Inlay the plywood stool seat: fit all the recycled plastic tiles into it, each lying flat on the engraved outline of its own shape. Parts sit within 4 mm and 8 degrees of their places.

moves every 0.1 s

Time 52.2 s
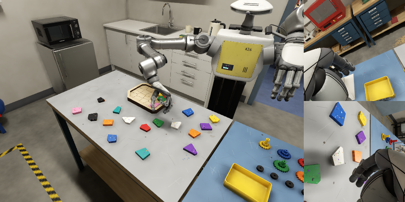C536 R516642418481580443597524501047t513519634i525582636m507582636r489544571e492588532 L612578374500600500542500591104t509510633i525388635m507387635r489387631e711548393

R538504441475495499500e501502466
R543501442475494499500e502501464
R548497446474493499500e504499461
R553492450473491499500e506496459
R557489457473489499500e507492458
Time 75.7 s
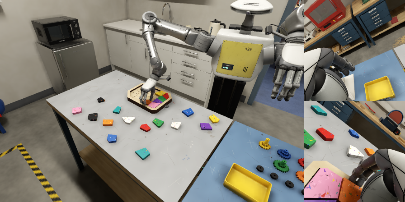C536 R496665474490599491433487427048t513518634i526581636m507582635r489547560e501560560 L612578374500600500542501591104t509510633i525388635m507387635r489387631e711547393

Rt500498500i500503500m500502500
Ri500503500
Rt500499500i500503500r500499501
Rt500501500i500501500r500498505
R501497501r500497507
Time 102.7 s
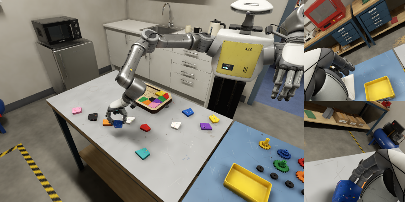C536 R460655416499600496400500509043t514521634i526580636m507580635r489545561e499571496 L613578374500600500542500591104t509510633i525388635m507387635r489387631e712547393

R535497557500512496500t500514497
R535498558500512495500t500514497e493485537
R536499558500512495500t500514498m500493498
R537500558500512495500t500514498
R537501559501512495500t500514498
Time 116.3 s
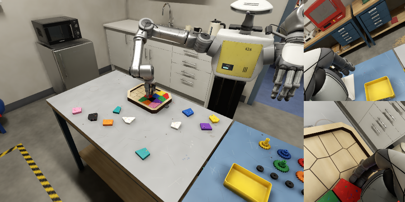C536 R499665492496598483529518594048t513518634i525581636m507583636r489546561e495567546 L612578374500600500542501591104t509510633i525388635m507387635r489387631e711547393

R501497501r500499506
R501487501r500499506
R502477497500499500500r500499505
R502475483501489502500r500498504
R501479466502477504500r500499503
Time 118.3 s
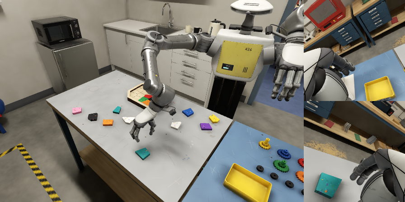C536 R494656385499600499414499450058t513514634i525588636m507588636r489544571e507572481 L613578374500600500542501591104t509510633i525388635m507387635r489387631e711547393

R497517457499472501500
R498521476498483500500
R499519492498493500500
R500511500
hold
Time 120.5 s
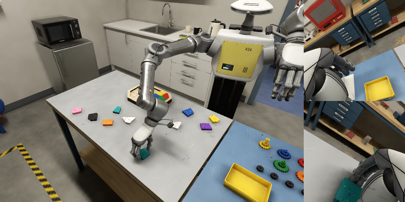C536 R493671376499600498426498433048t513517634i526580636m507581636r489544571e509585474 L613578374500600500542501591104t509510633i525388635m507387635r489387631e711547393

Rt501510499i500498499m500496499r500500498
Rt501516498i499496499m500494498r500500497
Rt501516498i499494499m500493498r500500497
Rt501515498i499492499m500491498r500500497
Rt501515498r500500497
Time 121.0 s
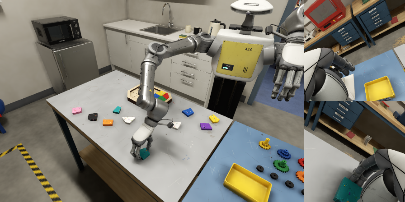C536 R493671376499600498426498433046t513519634i525581635m507581635r489544568e509585474 L613578374500600500542501591104t509510633i525388635m507387635r489387631e711547393

R501497501t501515498r500500497
R501490501t501516497r500500497
R501481502500501500500t501516497r500501497
R501470508500505500500t501516497r500501497
R502464518500510500500t501515498e497473507
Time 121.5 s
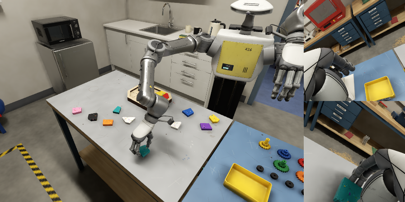C536 R493666377499600498425498434045t513519634i526580635m507581636r489544563e508580476 L612578373500600500542500591104t509510633i525388635m507387635r489387631e711547393

R505468536501522499500t501515498r500501498e496470511
R508477552502533498500t501515498
R509488561503539498500t501516497r500501499
R509495563503541499500t501516497r500501499
R508499565504542499500t501516497
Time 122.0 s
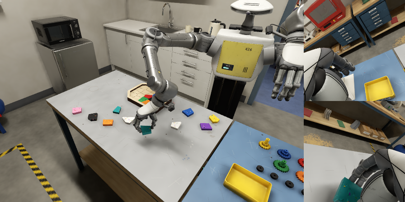C536 R497654403501600498401501486045t513519634i526580635m507581636r489546561e505567485 L613578374500600500542501591104t509510633i525388635m507387635r489387631e711547393

R507500565504543498500t501515498
R508500565505543498500t501515498
R508500566505543499500t501516498
R508500566505542499500t501516497
R508500566505542499500t501516497e491504521
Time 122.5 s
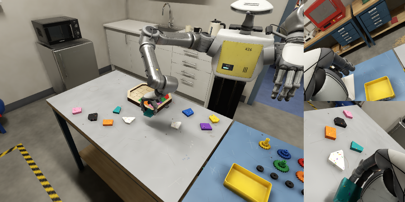C536 R500655434503600501415502553045t513519634i525580635m507581636r489546560e500567496 L613578374500600500542500591104t509510633i525388635m507387635r489387631e711547393

R508500565506543499500t501516497
R509501566506543499500t501515498
R509501566506543500500t501515498
R509500566506542500500t501516498
R509500567506542500500t501516497
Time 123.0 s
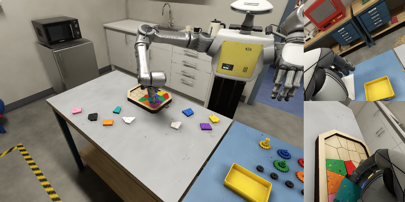C536 R505655471505600505483496598045t513519634i525580635m507581636r489546560e494569516 L612578374500600500542500591104t509510633i525388635m507387635r489387631e711547393

R508500569506542500500t501516497
R507499568506542500500t501516497
R507499564505541500500t501515498
R507503555505535500500t501515498
R507508544505528500500t501516498
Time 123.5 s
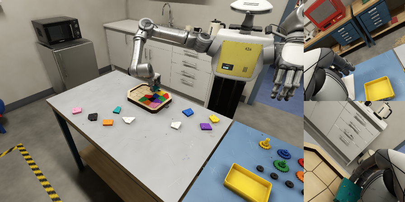C536 R509656504509599508552488585045t513519634i525580635m507581636r489546560e496567548 L612578374500600500542501591104t509510633i525388635m507387635r489387631e711547393

R504512527503517500500t501516497m499492498
R502512512502508500500t501516497
R501507504501503500500t501516497
Rt501515498
Rt501515498
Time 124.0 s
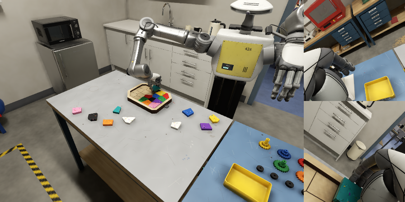C536 R510661511510599510565486574045t513519634i525580635m506581636r489546560e497567553 L612578373500600500542500591104t509510633i525388635m507387635r489387631e711547393

Rt501516498
Rt501516497
R501501500500501499500t501516497
R501504499501502498500t501516497e498501491
R501509500501501498500t501515497
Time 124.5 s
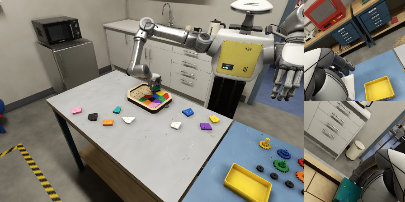C536 R510662511512599510566484573045t513519634i525580635m506581636r489546560e496567552 L612578374500600500542501591104t509510633i525388635m507387635r489387631e711547393

R501511500t501515498
R502509500t501516498
R502504500t501516498
R505500500t501516497
R507499499t501516497
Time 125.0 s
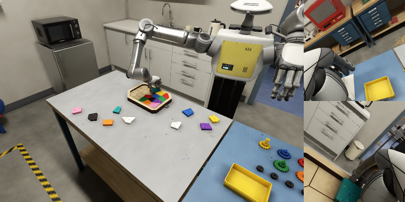C536 R510665511513599511566483573045t513519634i525580635m506581636r489546560e496569549 L612578374500600500542501591104t509510633i525388635m507387635r489387631e711547393

R506499499t501516497
Rt501515497
Rt501515497
Rt501516497
Rt500512498i500495499m500494498
Rt500504500i500498500m500498500
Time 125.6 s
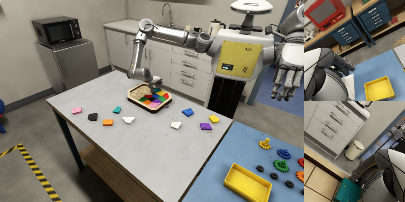C536 R512665510513599511566483573045t513519634i525580635m506581636r489546560e496569549 L612578374500600500542501591104t509510633i525388635m507387635r489387631e711547393

Rt500499500i500501500m500501500
hold
Ri500501500m500501500
Rt500499500i500501500m500501500
Rt500498500i500503500m500503500
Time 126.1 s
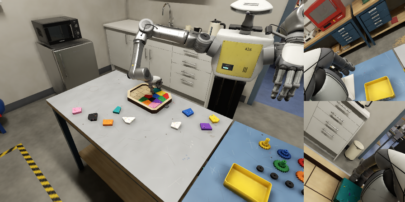C536 R512665510513599511566483573050t513516634i526582636m507583636r489546560e496569549 L612578374500600500542501591104t509510633i525388635m507387635r489387631e711547393

hold
Rt500499500r500499503
Rt500501500i500501500r500498506
R501496501r500497507
R502486500r500498507
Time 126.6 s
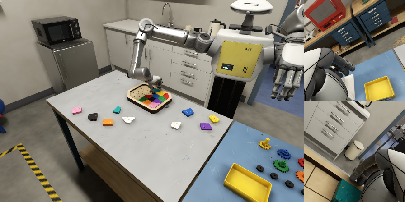C536 R512664510513599511566483573053t513516634i526585636m507585636r489544567e496569549 L612578374500600500542501591104t509510633i525388635m507387635r489387631e711547393

R504476498500499500500r500499505
R513475488499493500500
R524480476497485500500
R536489462496477501500r500500501
R543496453495471501500t500499500i500502500m500501500
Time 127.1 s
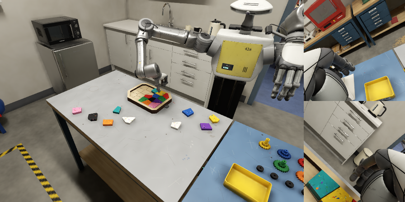C536 R523655498509599509545488588052t513516634i526585636m507585636r489543571e495567543 L613578374500600500542501591104t509510633i525388635m507387635r489387631e711547393

R548499448495469501500t500497500i500504500m500503500e494509426
R548499449495469501500e502508418
R547499451496468501500i500502500
R546499452496468502500
R546499451496468502500
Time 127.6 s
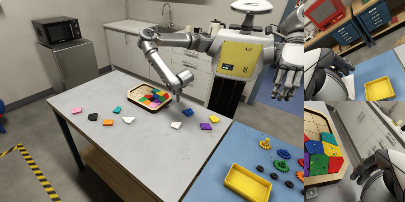C536 R546656471502600505488495599058t513514634i526588636m507588636r489543571e497572502 L612578374500600500542501591104t509510633i525388635m507387635r489387631e711547393

R545500453496469502500
R540507461497474502500e534506434
R532515471498480502500
R518520485499489501500
R506520495499496500500
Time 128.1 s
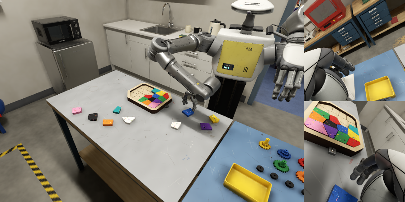C536 R562662455498600503454497589058t513513634i526588636m507588636r489543571e513577470 L613578373499600500542500591104t509510633i525388635m507387635r489387631e711547393

R500512501
hold
hold
hold
R501509501
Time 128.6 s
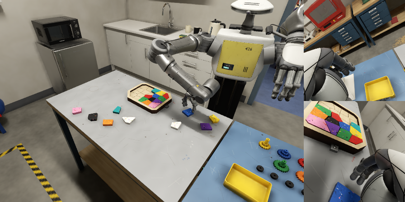C536 R562664455498600502454498589058t513513634i526588636m507588636r489543571e513579470 L613578374499600500542501591104t509510633i525388635m507387635r489387631e712547393

R501517501
R501517501
R502511501
hold
R501501501
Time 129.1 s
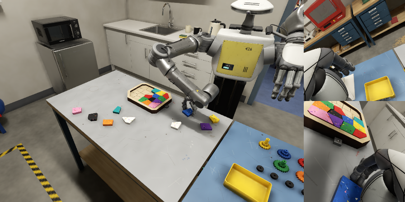C536 R563671455498600502454498589058t513513634i526588636m507588636r489543571e514584468 L613578374500600500542501591104t509510633i525388635m507387635r489387631e711547393

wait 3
R500499501
hold
R499499501
hold
R500500501
hold
hold
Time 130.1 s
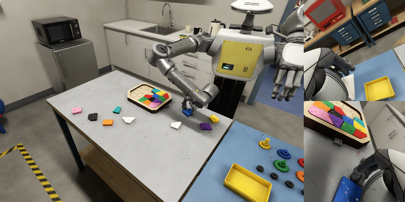C536 R562671455498600502454498589058t513513634i526588636m507588636r489543571e514584469 L613578374500600500542501591104t509510633i525388635m507387635r489387631e711547393

Rt501504500i500497500m500496500
Rt501506500i500495500m500494500
Ri500495500
Rt501504500i500495500m500494500
Rt500499500i500495500m500499500
Rt499500500i500499500m500499499
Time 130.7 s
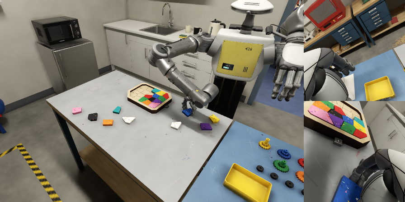C536 R562671455498600502454498589049t513517634i526582636m507582636r489543571e514584469 L613578374500600500542501591104t509510633i525388635m507387635r489387631e711547393

Rt500507499i500498499m500497498r500501499
Rt501514498i499497499m500494498r500500497
Rt501516498i499494499m500493499r500500497
Rt501514498m500493499r500500497
Rt501514498i500493499m500492498r500500497
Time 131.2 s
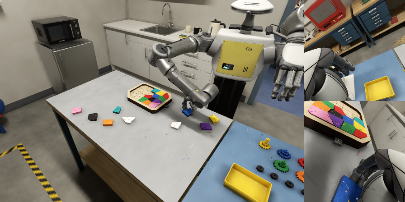C536 R562671455498600502454498589046t513519634i525582635m507582635r489543568e514584469 L613578374500600500542501591104t509510633i525388635m507387635r489387631e711547393

Rt501514498m500491498r500500497
R500495501t501514498r500500497
R500488501t501514498r500501497
R497478502499497500500t501514498r500501497
R490468504499493500500t501515498r500501497
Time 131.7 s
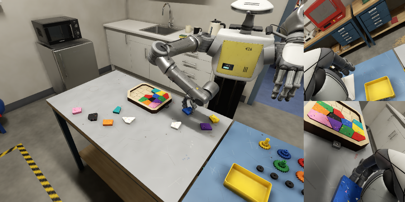C536 R562667455498600501453498588046t513519634i526582635m507581635r489544563e513581470 L613578373500600500542500591104t509510633i525388635m507387635r489387631e711547393

R476467509499485500500t501515498m500492498r500501498
R459475513499475501500t501515497
R447486518499467502500t501515497r500502499e480471541
R441494522499463502500t501515497e477474553
R439499524499461503500t501514498e476478564
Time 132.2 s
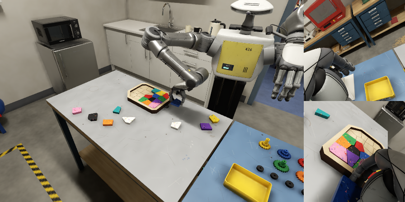C536 R540656462498600498418500557046t513519634i526582635m507581635r489546561e503566489 L613578374499600500542501591104t509510633i525388635m507387635r489387631e711547393

R440500525498461504500t501514498m499492498e478481575
R442500526498461504500t501514498e483483587
R443499527499461504500t501515498
R443499529499461505500t501515498
R443499529499461505500t501515498
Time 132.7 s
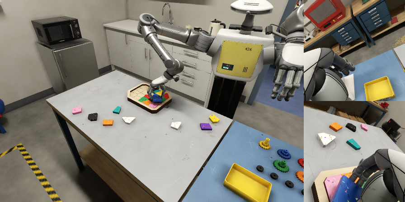C536 R509657475497600493401496490046t513519634i526582635m507581635r489547560e497558539 L612578374499600500542500591104t509510633i525388635m507387635r489387631e711547393

R443499530498461505500t501515498
R444500531498462506500t501515498
R449501531498465506500t501515497
R459503526499470505500t501515497
R471505519498479504500t501515497e512499518
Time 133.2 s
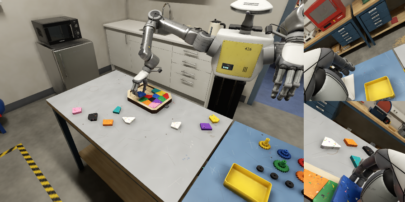C536 R482658489494599490428489432046t513519634i526582635m507581635r489547560e511559581 L613578374500600500542501591104t509510633i525388635m507387635r489387631e711547393

R484507511498488503500t501514498e503501504
R494506505499495501500t501514498e499501499
R499503503t501514498
Rt501515498
R501498501t501515498
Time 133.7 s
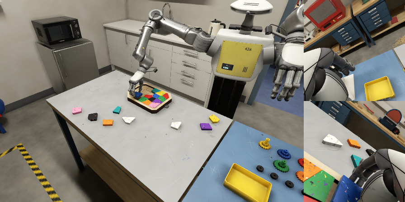C536 R477661492493599488436486424046t513519634i526582635m507581635r489547560e513560583 L612578374500600500542501591104t509510633i525388635m507387635r489387631e711547393

Rt501515498
R501499500502499500500t501515497
R501501499505499499500t501515497
R501503498506499498500t501515497
R501503499504499499500t501514498
